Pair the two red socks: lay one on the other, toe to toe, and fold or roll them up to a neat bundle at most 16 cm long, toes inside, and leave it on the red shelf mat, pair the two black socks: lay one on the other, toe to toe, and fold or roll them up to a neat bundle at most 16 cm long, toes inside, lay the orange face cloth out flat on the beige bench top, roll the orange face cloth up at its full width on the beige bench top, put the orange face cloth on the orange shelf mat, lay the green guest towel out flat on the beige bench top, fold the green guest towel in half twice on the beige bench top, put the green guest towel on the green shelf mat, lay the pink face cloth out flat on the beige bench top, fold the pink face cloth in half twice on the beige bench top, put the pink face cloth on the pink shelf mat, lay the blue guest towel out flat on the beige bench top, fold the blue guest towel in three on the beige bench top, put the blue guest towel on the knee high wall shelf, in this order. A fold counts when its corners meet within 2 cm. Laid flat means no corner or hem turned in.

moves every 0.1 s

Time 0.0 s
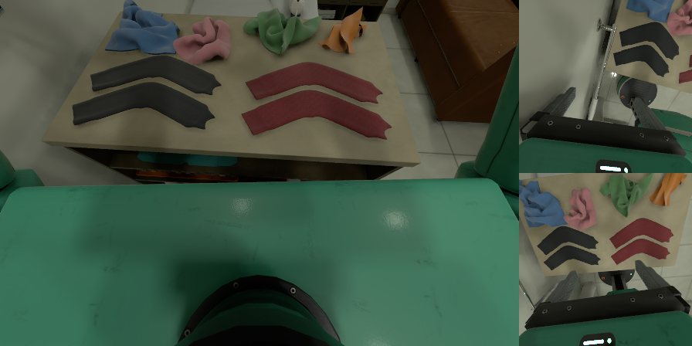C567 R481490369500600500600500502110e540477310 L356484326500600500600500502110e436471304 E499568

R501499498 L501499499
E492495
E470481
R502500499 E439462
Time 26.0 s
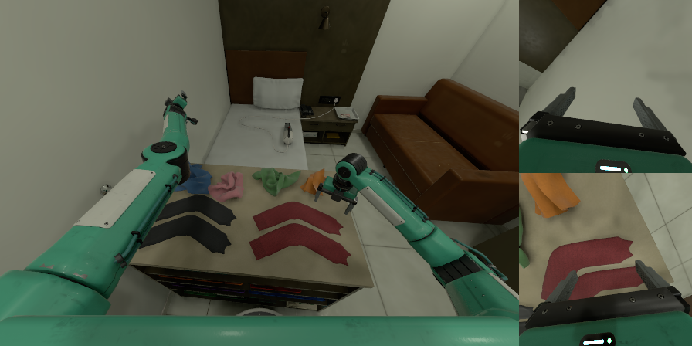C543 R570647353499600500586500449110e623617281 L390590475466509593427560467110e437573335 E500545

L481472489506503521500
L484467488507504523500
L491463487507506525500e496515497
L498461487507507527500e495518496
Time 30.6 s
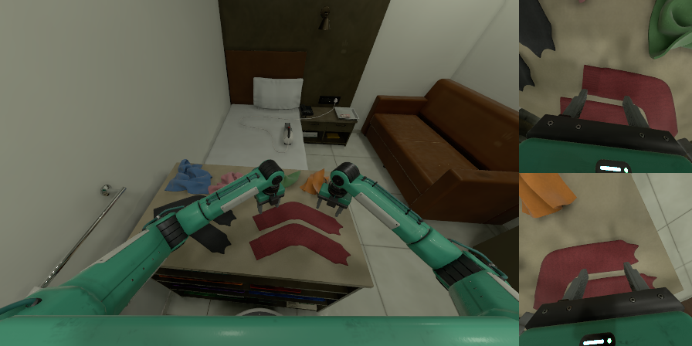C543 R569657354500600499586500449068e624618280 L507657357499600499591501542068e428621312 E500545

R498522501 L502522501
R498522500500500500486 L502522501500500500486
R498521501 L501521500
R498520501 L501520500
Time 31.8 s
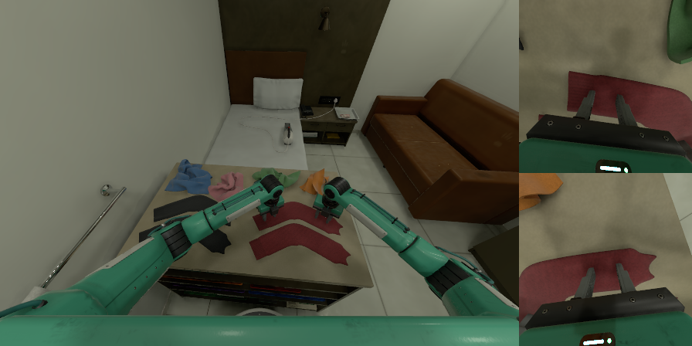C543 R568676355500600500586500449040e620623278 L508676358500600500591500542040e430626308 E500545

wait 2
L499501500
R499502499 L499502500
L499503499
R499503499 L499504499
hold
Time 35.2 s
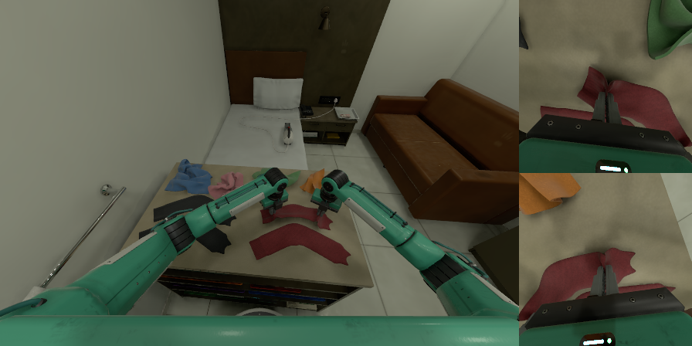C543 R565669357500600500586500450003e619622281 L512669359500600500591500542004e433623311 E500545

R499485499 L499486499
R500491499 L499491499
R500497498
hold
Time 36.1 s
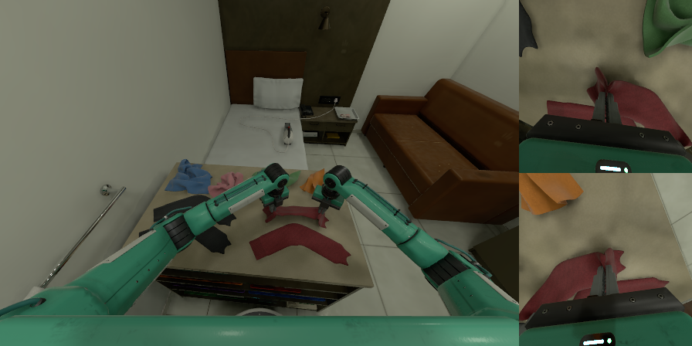C543 R565663356500600500586500450003e619621282 L512663359500600500591500542004e433621312 E500545

R498480493 L498480493
R498481493 L498480493
R498483492 L498482492
R498485491e505494502 L498484490e493492506
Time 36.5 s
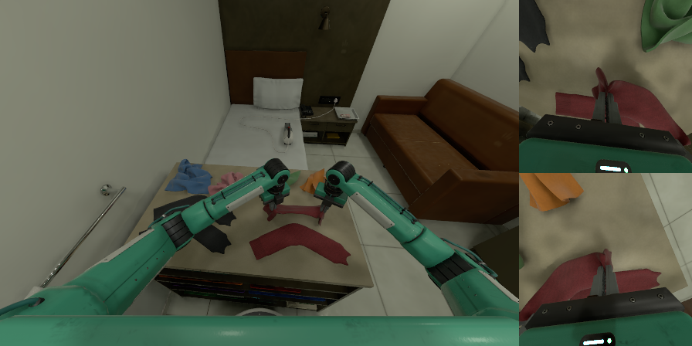C543 R564655354500600500586500450003e621619282 L511655356500600500591500542004e432621312 E500545

R497488488e510489501 L497488488e488488509
R497491485e512487500 L496492485e486488508
R496495482e510492496 L496495482e486490506
R496497481 L496497480e486490506
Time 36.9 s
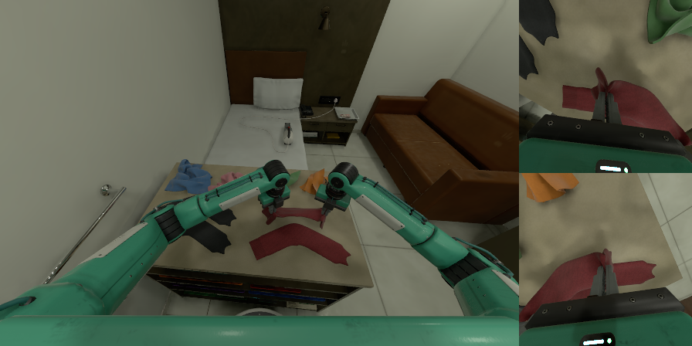C543 R563652347500600500586500450003e626615281 L510651349500600500591500542004e426616316 E500545

R496498480 L496497480e487491505
R496497481 L496497482e490496502
R497497488 L497498489
L498499495
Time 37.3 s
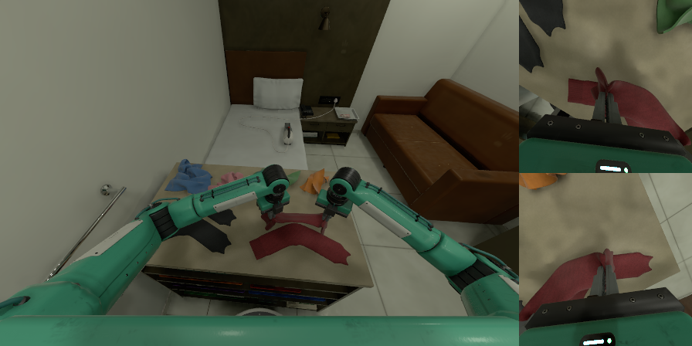C543 R562651341500600500586500450003e628615278 L509650344500600500591500542004e422614317 E500545

hold
R499500499
hold
hold
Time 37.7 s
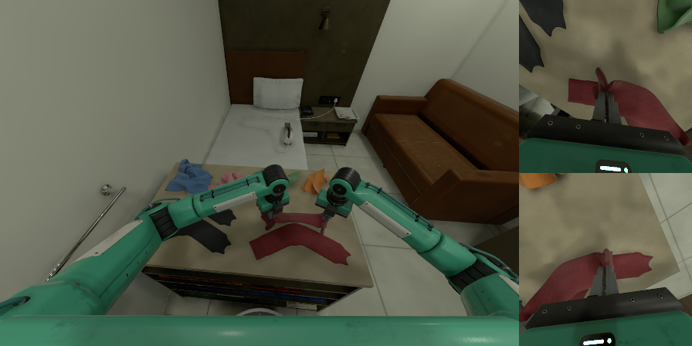C543 R562651341500600500586500450003e628615278 L509651343500600500591500542004e422614317 E500545

hold
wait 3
R507507497 L508501497
R515514494 L516503495
R516518493 L517505493
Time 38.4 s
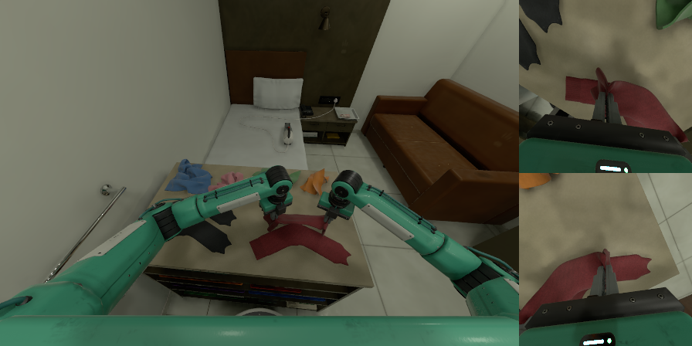C543 R566654340500600500586500450003e630614275 L513651342500600500591501542004e426614317 E500545

R510517492 L512506492
R501518491 L502509491
R492518490 L493510489
R485517489 L487511488500500499500
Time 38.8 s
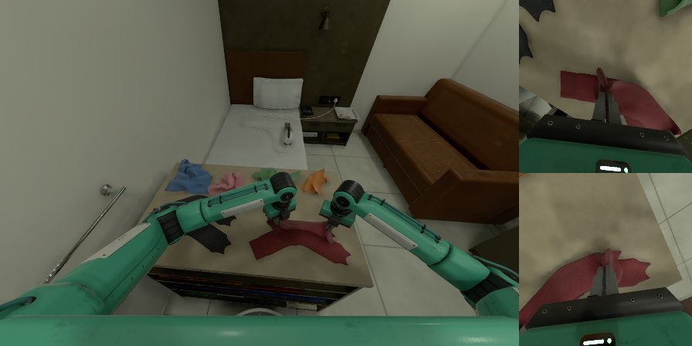C543 R567663337500600500586500450003e631616270 L514655339499600500591501542004e426617315 E500545

R481516489 L484510488
R480514489 L481508489
R479513490 L480506490
R479512490 L480505490
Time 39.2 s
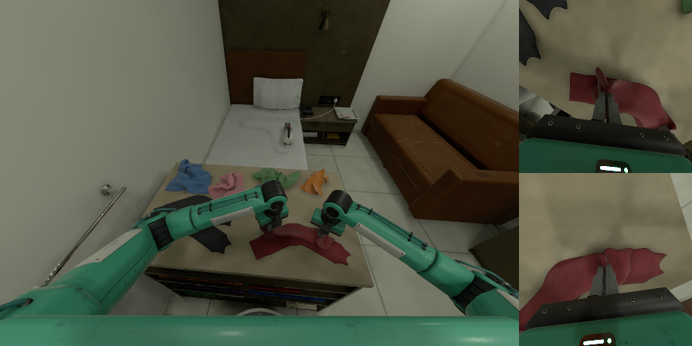C543 R559670332500600500586500450003e627621270 L507659335500600500591500542004e418620312 E500545

R480510491 L481503491e482500495
R488505494 L488500494e488498498
L495499498
hold
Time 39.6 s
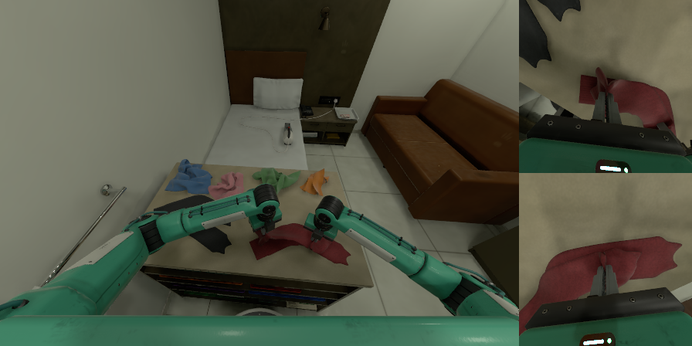C543 R554673330500600500586500450003e624624270 L502660332500600500591500542004e413620310 E500545

hold
hold
R499499499
hold
R498494500 L498497498
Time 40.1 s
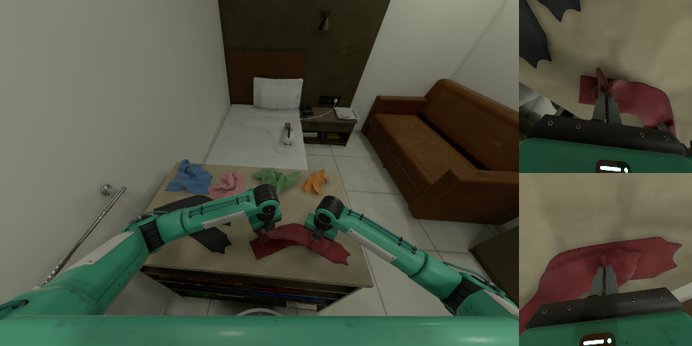C543 R553673330500600500586500450003e624624270 L502660332500600500591500542004e413620310 E500545

R495485502 L495492498
R493480504 L492489497
R491481505 L490490497
R491486505 L490492496
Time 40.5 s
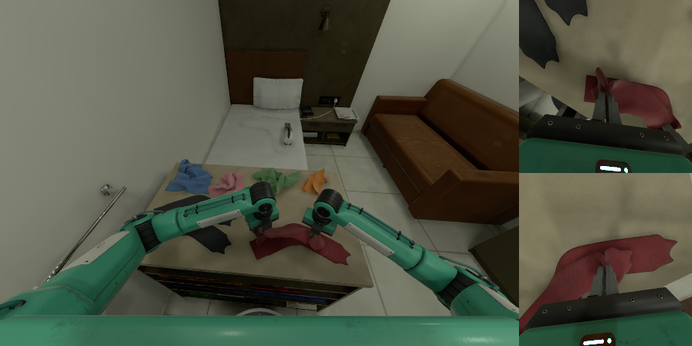C543 R551665332500600500586500450003e622624273 L499657332500600500591500542004e411619310 E500545

R490493505 L490494494e490493503
R489500505 L489497493e487490504
R488504505 L488498493e486490503
R490503504 L491499493e490493501
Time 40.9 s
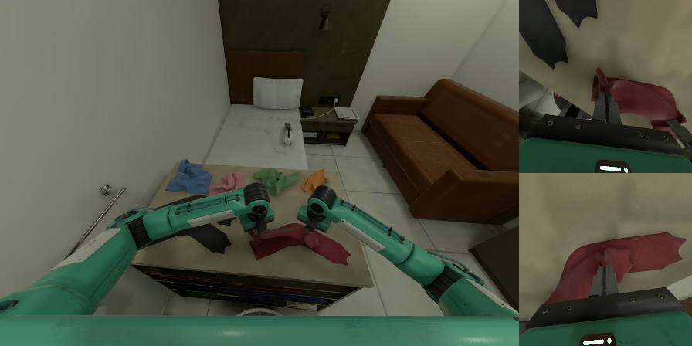C543 R547665334500600500586500450003e618625277 L495655329500600500591500542004e405616311 E500545

R495502501 L495499496
R498500499
hold
hold
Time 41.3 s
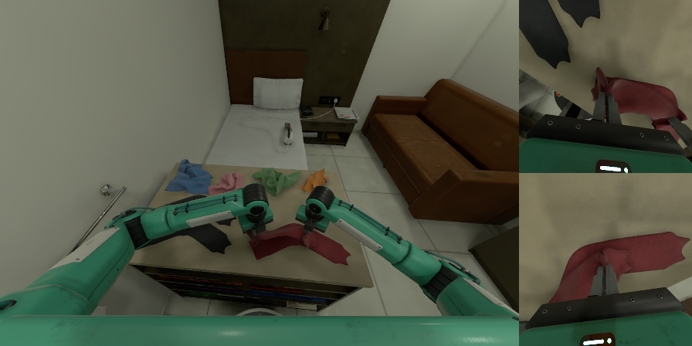C543 R545666335500600500586500450003e617626278 L494655329500600500591500542004e404615311 E500545

hold
hold
R499504499 L499502498
R498510500 L499504498
R498512500 L498504498
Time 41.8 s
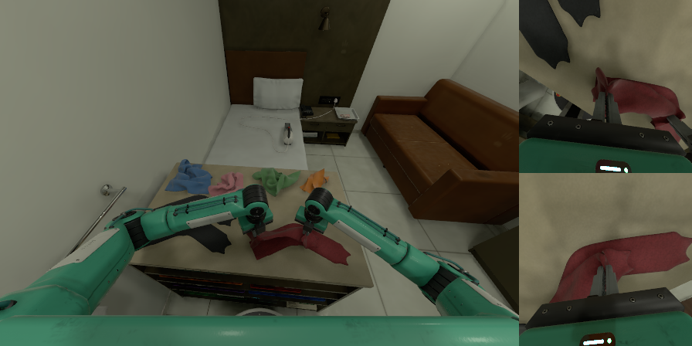C543 R545668335500600500586500450003e617626277 L494656328500600500591500542004e404616311 E500545

R499511500 L498504498
R499511500 L499504497
R499510499 L499505497
R504507497 L503507498
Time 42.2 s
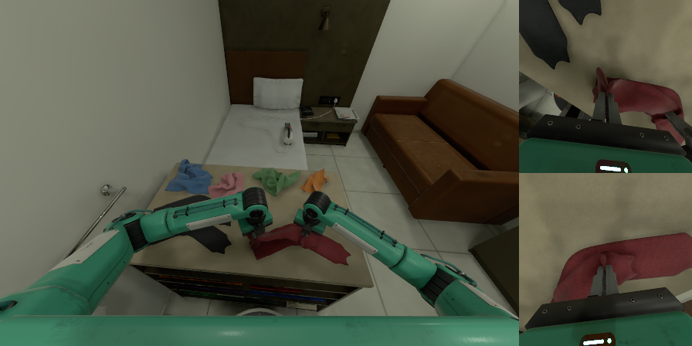C543 R545674335500600500586500450003e616628276 L494659328500600500591500542004e403617310 E500545

R509502495 L507509499
R511500494 L510509500
R510500494 L510509500
R510500494 L509509500
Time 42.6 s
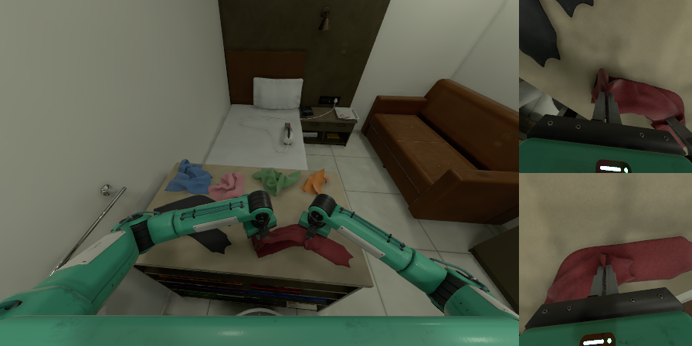C543 R549674333499600500586500450003e619626273 L498663328500600500591500542004e407619310 E500545

R511499494 L509510500
R510499494 L509510499
R509499494e509494497 L509509499
R505499496 L505505499
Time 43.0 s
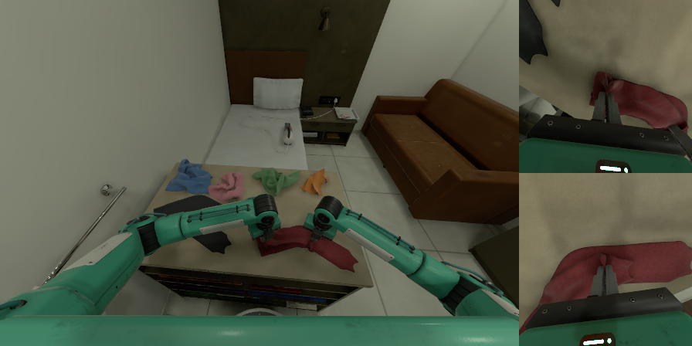C543 R554674331500600500586500450003e623624270 L502668328500600500591500542004e411620309 E500545

hold
hold
hold
R501485500 L500489500
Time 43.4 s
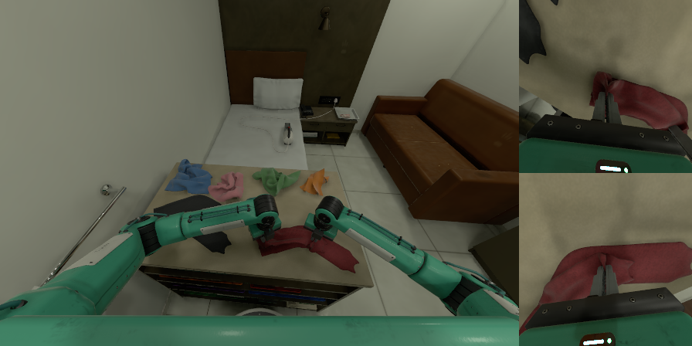C543 R554674331500600500586500450003e624624270 L502667328500600500591500542004e411621309 E500545

R502470501 L501477501
R502464501 L502472502e503488511
R501466502 L502473503
R503468505 L503474506
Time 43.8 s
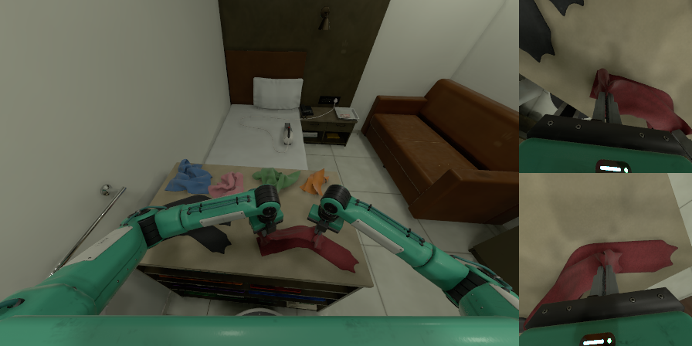C543 R555659332499600500586500450003e626620273 L503656330500600500591500542004e412617313 E500545

R505472508e506484515 L505477510e506482515
R509477513e509478517 L508481516e508475520
R512483520e507482514 L511485524e513478517
R515488525 L514488531e518485513
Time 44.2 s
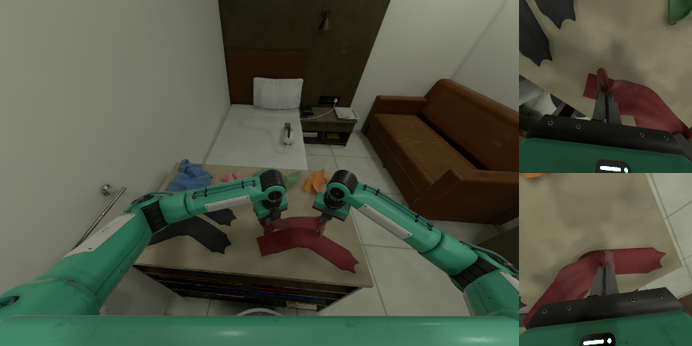C543 R560650339500600500586500450003e629613279 L507649338500600499591500542004e416608320 E500545

R517491528 L516490535e521487512
R517493529 L516492535e522487511
R516496530 L516494534
R515499530 L515497532
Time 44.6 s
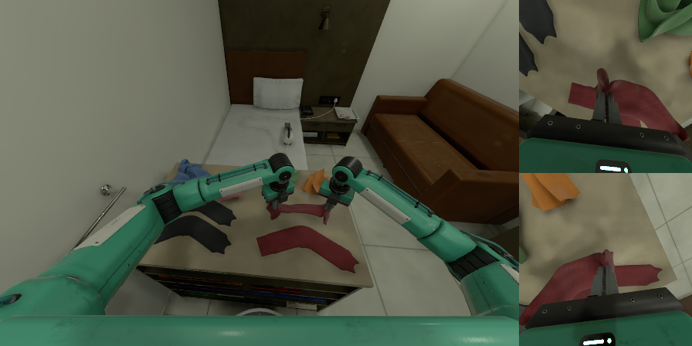C543 R567649352499600499586500450003e628610283 L515646354500600499591501542004e426603324 E500545

R515503529 L514500531
R514506529 L514502531
R513508528 L513503530
R510510525501500499500 L511504526
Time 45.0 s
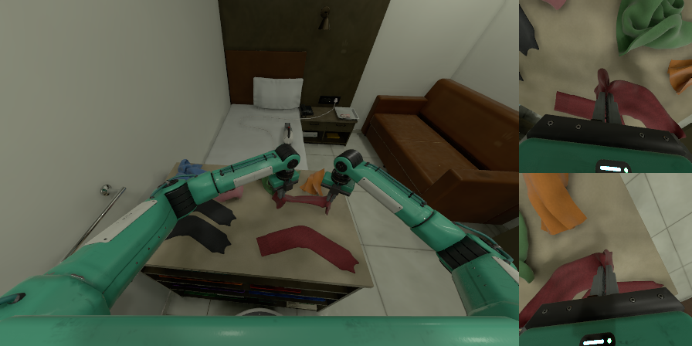C543 R574652365499600499586500450003e625609288 L521648367500600499591501542004e436599326 E500545

R506511521 L507506521
R499511513 L500506513
R493513504 L493506505
R487515497 L487507499
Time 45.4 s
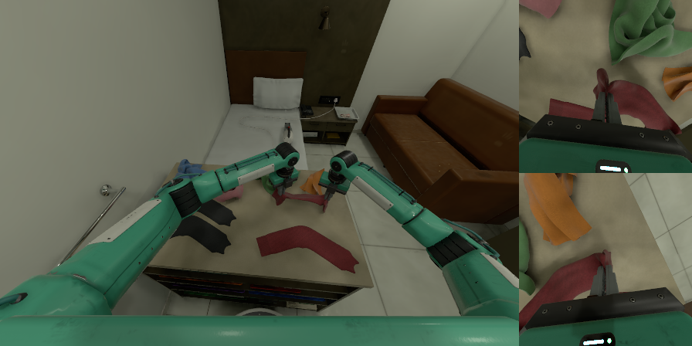C543 R573658370500600500586500450003e622610291 L520651372500600500591500542004e439598326 E500545

R483516493 L485507495
R482516492 L485507492e486504499
R482515492 L484507492
R480514492 L484505492
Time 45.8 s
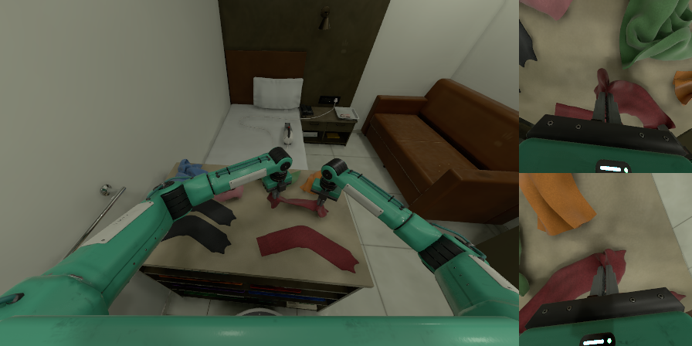C543 R566664367500600500586500450003e619614290 L515653370500600500591500542004e433600326 E500545

R479513492 L482505492
R479513492 L481504492
R478512492 L480504492
R479512492e489506503 L480504493
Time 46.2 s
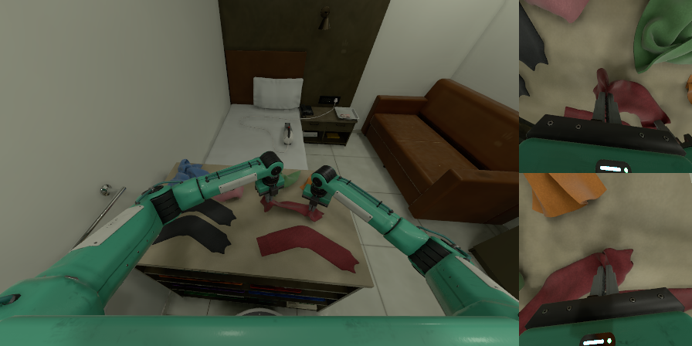C543 R556671364500600500586500450003e614619290 L506656366500600500591500542004e424603324 E500545

R480512493 L482503493
R488507495 L489502495
R495502497
hold
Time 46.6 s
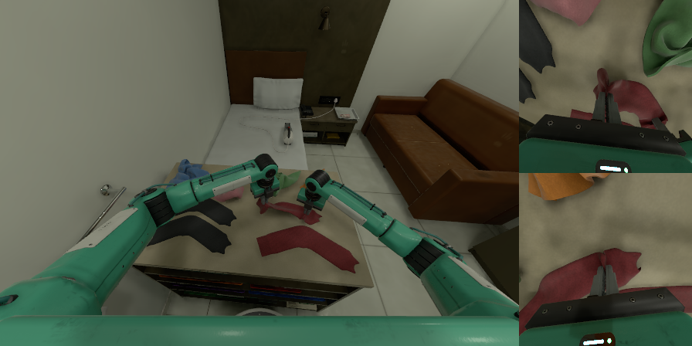C543 R552674363500600500586500450003e612620291 L503657365500600500591500542004e420604322 E500545

hold
hold
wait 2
R495495502 L493498499
R490491505 L487498500
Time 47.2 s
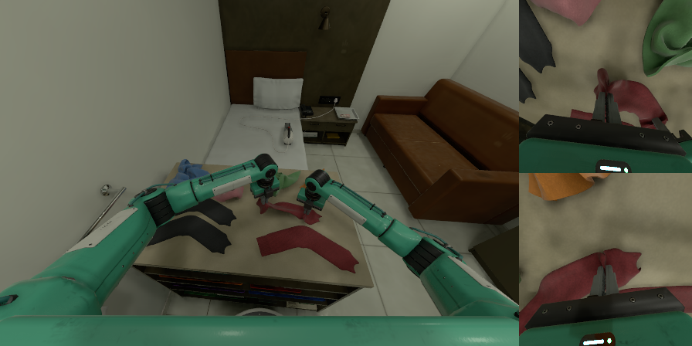C543 R552674363500600500586500450003e611620291 L502657365500600500591500542004e419604322 E500545

R487490507 L484499500
R487491507 L483499500
R488491506 L484498500
R489491505 L485498500
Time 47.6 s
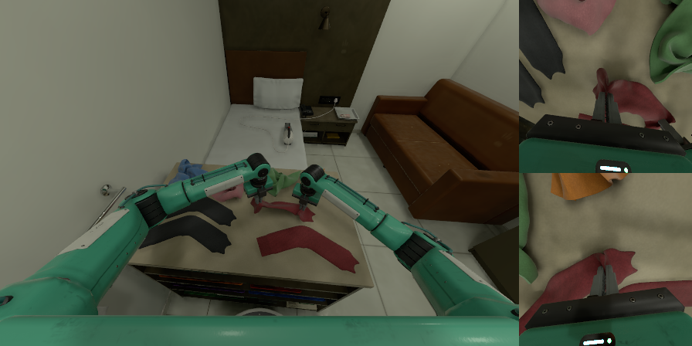C543 R547670366500600500586500450003e607620295 L495657366500600500591500542004e413604321 E500545

R490499504 L490501498
R491509503 L494503497
R493514502 L496503497
R494513501 L496503497
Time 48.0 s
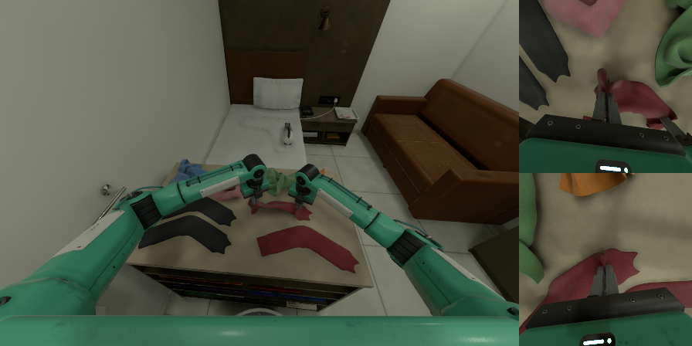C543 R543673368500600500586500450003e603621297 L492658365500600500591500542004e411605320 E500545

R496507499 Le498498501
hold
R500499499
hold
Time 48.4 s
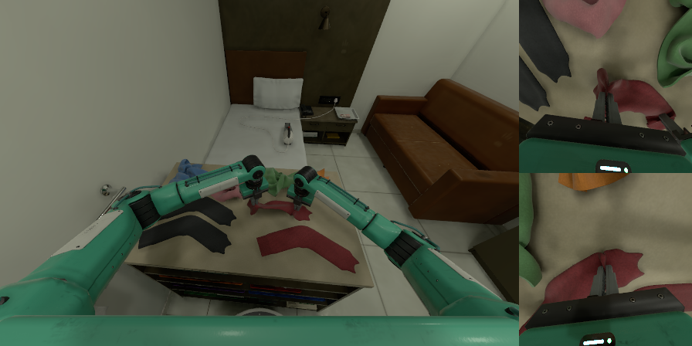C543 R542675368500600500586500450003e602622297 L492659365500600500591500542004e410604320 E500545

hold
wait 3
R501499500
hold
R500498499
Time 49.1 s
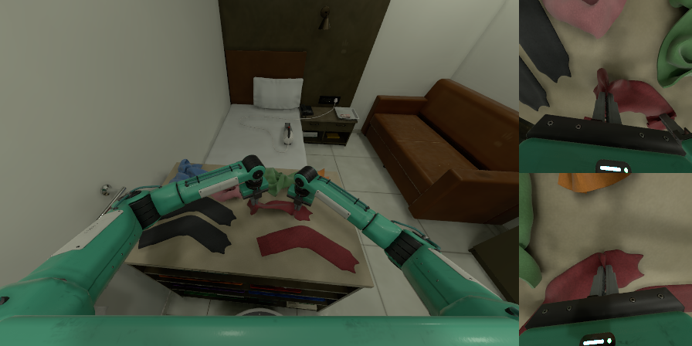C543 R542675368500600500586500450003e602622297 L492659365500600500591500542004e410604320 E500545

hold
hold
R507500496 L505505498
R514501494 L512511498
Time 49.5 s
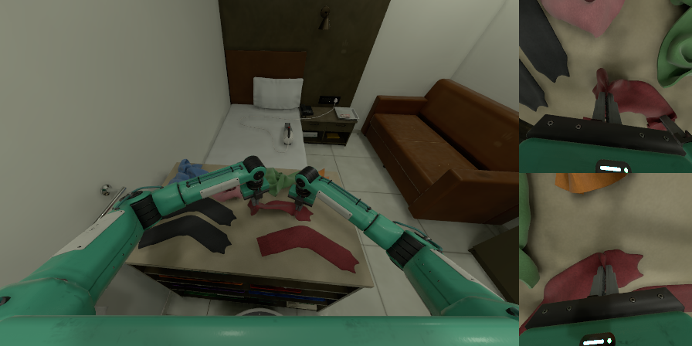C543 R544675368500600500586500450003e604622296 L492659365500600500591500542004e411605320 E500545

R517500493 L515513497
R516500492 L515513497
R516500492 L513514497
R516500492 L513514497
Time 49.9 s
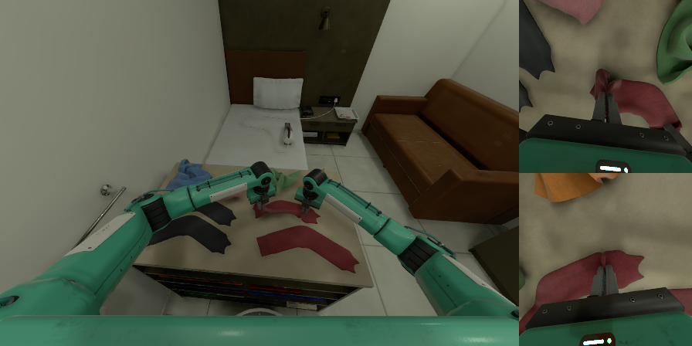C543 R552675365500600500586500450003e609621292 L499667364500600499591500542004e417608320 E500545

R516499493 L513512497
R515499493e512495494 L514510497
R515499492 L514509496
R514499492 L513510495
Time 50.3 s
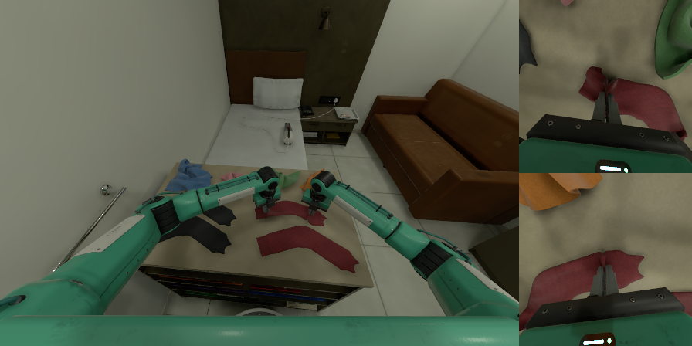C543 R558675362500600500586500450003e615620289 L505672363500600500591500542004e423610320 E500545

R514500492 L513510495
R514499493 L513510496
R508499495 L508506497
hold
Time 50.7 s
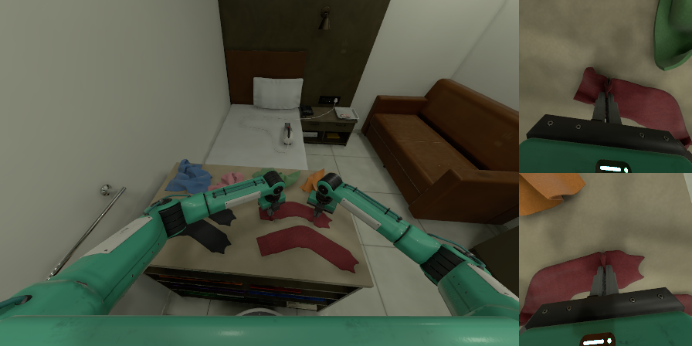C543 R563675360500600500586500450003e619619285 L510675362500600500591500542004e427612319 E500545

R499499499
hold
hold
R500501499 L499501499
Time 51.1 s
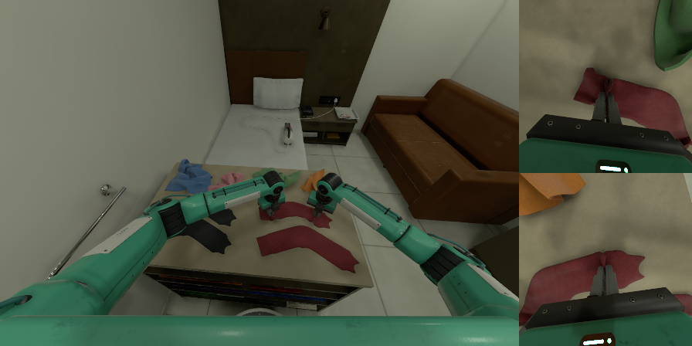C543 R563676360500600500586500450003e619619285 L510675362500600500591500542004e427612319 E500545

R500502499500500500514 L499504499500500500514
R501502498500500500506 L498503499500500500505
R502501498500500500504 L496501498500500500512
R502500497 L495501498500500500497
